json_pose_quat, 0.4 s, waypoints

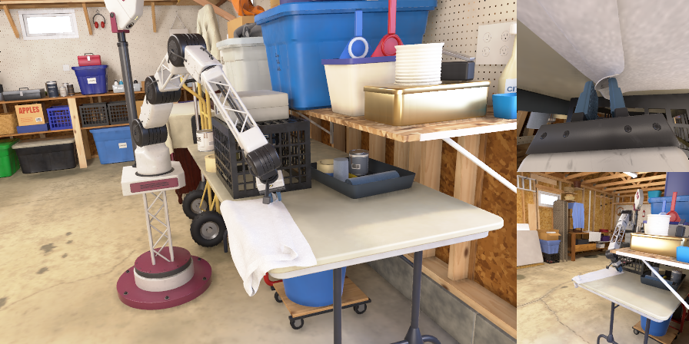R 431 -901 770, 31 40 -86, -93 33 -18, 21. Camera -3 -2274 1270, 25 93 -27, 96 -28 -6
{"arm": {"position": [0.431, -0.901, 0.770], "rotation": [0.250, -0.575, 0.776, 0.070], "gripper": 0.021}}

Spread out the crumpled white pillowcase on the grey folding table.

{"arm": {"position": [0.451, -0.918, 0.793], "rotation": [0.214, -0.570, 0.792, 0.045], "gripper": 0.028}}
